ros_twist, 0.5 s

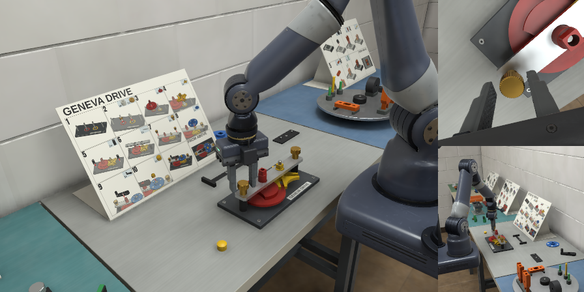R 346 272 939, 0 -1 -100, -43 -90 1, 39. Base. Camera -114 807 1406, 63 -63 -46, -72 -69 -4

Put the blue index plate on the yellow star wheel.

twist: {linear: {x: 0.022, y: -0.038, z: 0.054}, angular: {x: 0.01, y: 0.00, z: 0.02}}
gripper: {position: 0.053}
cmd_vel: {linear: {x: 0.000, y: 0.000}, angular: {z: 0.000}}
